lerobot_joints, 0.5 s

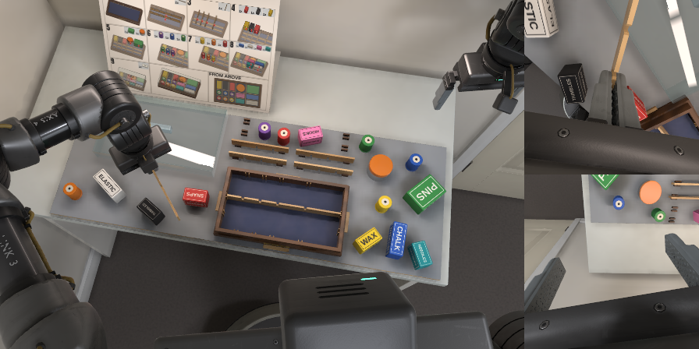R joints 120 44 -113 103 -83 20 146, 514 -346 332, 0 0 -100, 0 100 0, 110. L joints 89 37 -108 98 -72 -4 -4, 518 284 117, 1 0 -100, 43 -90 0, 3. Torso joints 808. Base. Camera 103 57 1113, 35 -2 -93, -8 -100 -1
{"right_j1.pos": 119.5, "right_j2.pos": 43.7, "right_j3.pos": -113.2, "right_j4.pos": 102.8, "right_j5.pos": -83.5, "right_j6.pos": 20.0, "right_j7.pos": 146.0, "right_grip.pos": 100, "left_j1.pos": 88.7, "left_j2.pos": 37.1, "left_j3.pos": -107.7, "left_j4.pos": 98.1, "left_j5.pos": -71.8, "left_j6.pos": -4.1, "left_j7.pos": -4.1, "left_grip.pos": 3, "t1.pos": 808.2, "forward.pos": 0.0, "left.pos": 0.0, "turn_left.pos": 0.0}

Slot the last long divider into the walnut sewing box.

{"right_j1.pos": 120.5, "right_j2.pos": 43.5, "right_j3.pos": -113.0, "right_j4.pos": 102.5, "right_j5.pos": -84.2, "right_j6.pos": 20.9, "right_j7.pos": 145.6, "right_grip.pos": 100, "left_j1.pos": 90.9, "left_j2.pos": 28.0, "left_j3.pos": -109.5, "left_j4.pos": 107.4, "left_j5.pos": -71.4, "left_j6.pos": -5.0, "left_j7.pos": 29.3, "left_grip.pos": 0, "t1.pos": 799.8, "forward.pos": -0.1, "left.pos": 0.0, "turn_left.pos": 0.0}
